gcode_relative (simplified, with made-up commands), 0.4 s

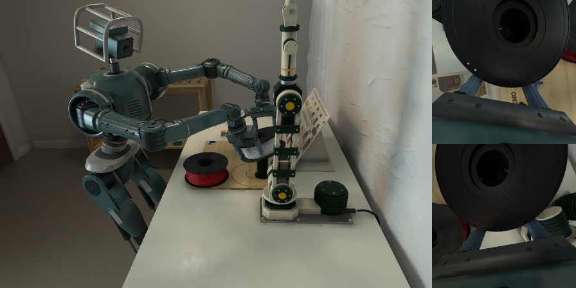R 601 -14 171, 27 29 -92, 96 -15 24, 80. L 630 172 175, 17 -36 -92, -96 16 -24, 80. Base. Camera 875 -1164 786, -31 85 -44, 95 31 -6

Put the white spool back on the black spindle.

T1 G91 G1 X-0.3 Y-3.3 Z0.8 A0.0 B-0.2 C0.0 S80.0
T2 G91 G1 X0.3 Y3.4 Z0.9 A0.0 B0.0 C0.0 S79.4
